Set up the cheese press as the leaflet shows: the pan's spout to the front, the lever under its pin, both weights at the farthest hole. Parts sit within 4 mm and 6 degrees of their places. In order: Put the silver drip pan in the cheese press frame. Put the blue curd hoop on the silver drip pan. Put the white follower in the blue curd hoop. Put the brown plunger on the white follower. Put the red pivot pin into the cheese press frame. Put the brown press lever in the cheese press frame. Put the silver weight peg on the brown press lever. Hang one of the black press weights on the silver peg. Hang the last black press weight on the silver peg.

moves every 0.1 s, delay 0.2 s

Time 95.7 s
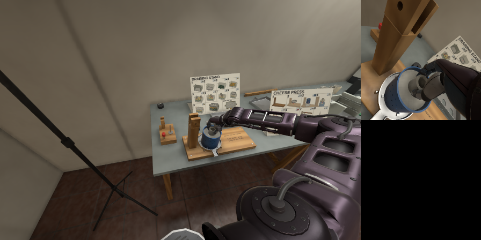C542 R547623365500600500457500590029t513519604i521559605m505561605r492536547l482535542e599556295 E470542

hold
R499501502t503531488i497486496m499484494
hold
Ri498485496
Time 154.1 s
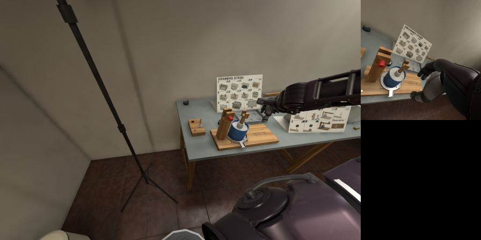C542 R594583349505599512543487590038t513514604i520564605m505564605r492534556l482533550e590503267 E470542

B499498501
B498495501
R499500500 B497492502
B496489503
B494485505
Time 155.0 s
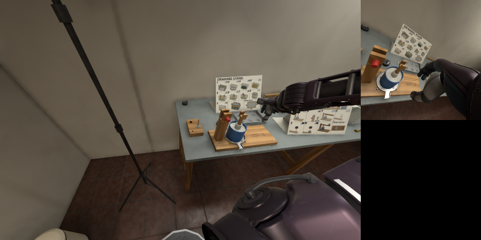C542 R594583349505599512543487590038t513514604i520564605m505564605r492534556l482533550e590503267 E470542

B489471509
B488468509
B486464511
B486461512
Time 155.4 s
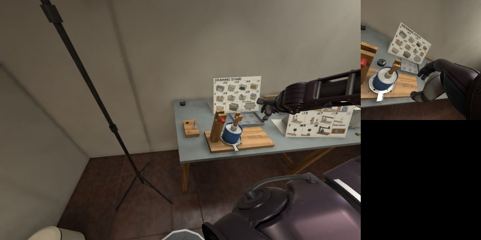C542 R594583349505599512543487590038t513514604i520564605m505564605r492534556l482533550e589503267 E470542

B485459512
B484457513
B483455513
B482452514
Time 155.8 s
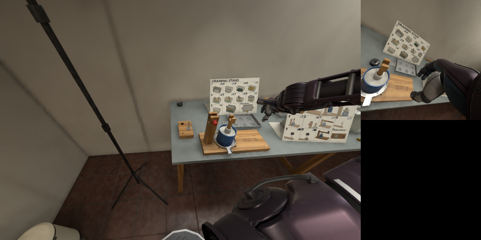C542 R594583349505599512543487590038t513514604i520564605m505564605r492534556l482533550e588503266 E470542

B481449515
B480448516
B480445517
B479445517
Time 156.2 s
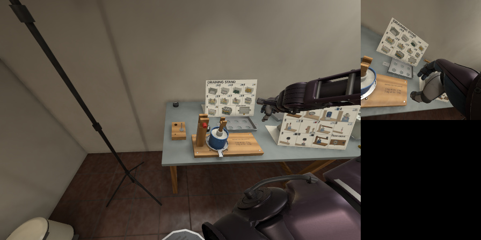C542 R594583349505599512543487590038t513514604i520564605m505564605r492534556l482533550e591503267 E470542

B479443517
B478441517
B478439518
B477438519
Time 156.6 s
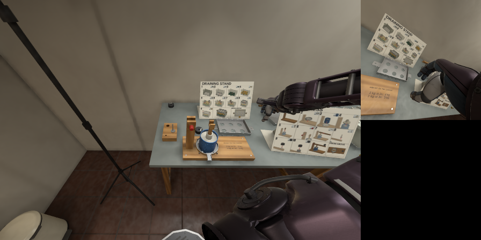C542 R594583349505599512543487590038t513514604i520564605m505564605r492534556l482533550e591503267 E470542

B477436519
B476436519
B476435519
B476435519
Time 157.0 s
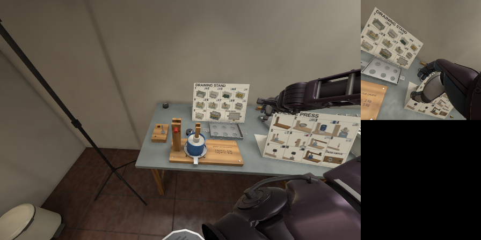C542 R594583349505599512543487590038t513514604i520564605m505564605r492534556l482533550e591503267 E470542

B476434520
B475433520
B475432520
B475433520
